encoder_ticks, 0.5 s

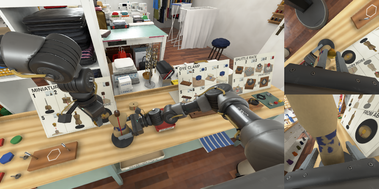R joints 70 29 -117 97 11 17 -119, 463 29 86, -2 97 -26, 100 2 0, 83. L joints 117 15 -105 121 -70 18 146, 425 103 254, 0 0 -100, 76 65 0, 24. Torso joints 805. Base. Camera 130 -17 655, 70 -16 -69, -22 -97 0
2841,2381,712,3149,2175,2246,694,83,3380,2224,848,3424,1252,2256,3708,24,805,0,0,2048

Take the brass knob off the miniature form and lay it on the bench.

2882,2445,694,3195,2152,2260,695,91,3240,2261,754,3495,1287,2051,3712,0,804,0,0,2048
